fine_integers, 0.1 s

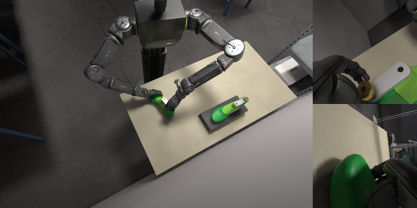R 357 -68 28, 44 37 -82, -56 83 7, 81, tips 12 -9 104, 17 90 104, 3 88 105, -10 86 102, -23 85 87. L 476 8 158, -2 2 -100, -53 85 3, 38, tips 13 -14 105, 19 -66 106, 5 -65 105, -8 -34 51, -18 -33 46. Base. Camera 810 -183 1099, -35 10 -93, 18 98 3
35701,-6813,2826,-7198,24586,3208,8060,1154,-878,10369,1679,9046,10361,301,8811,10486,-1023,8586,10228,-2324,8517,8723,47593,788,15792,8625,-30049,-371,3836,1254,-1427,10469,1932,-6558,10558,497,-6488,10523,-801,-3358,5088,-1795,-3290,4637,0,0,0

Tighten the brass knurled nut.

35748,-6667,2652,-7184,24600,3197,7074,1359,306,10612,1681,8081,10618,305,8686,10489,-1024,8557,10235,-2311,8547,8761,48044,802,16010,16442,-26683,-92,3771,1262,-1386,10470,2008,-6410,10559,496,-6444,10516,-837,-3417,5389,-1797,-3304,4883,-15,9,-1
